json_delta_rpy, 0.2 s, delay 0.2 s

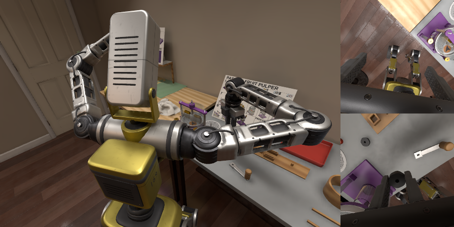R 351 -292 190, 0 0 -100, -82 -58 0, 28. L 376 150 437, 0 0 -100, 0 -100 0, 110. Base. Camera -339 -269 704, 78 31 -54, 31 -95 -10

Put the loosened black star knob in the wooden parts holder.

{"right": {"position": {"x": -2.1, "y": -17.7, "z": -27.1}, "rotation": {"roll": 0.1, "pitch": 0.2, "yaw": -18.9}, "grip": 0.00}}
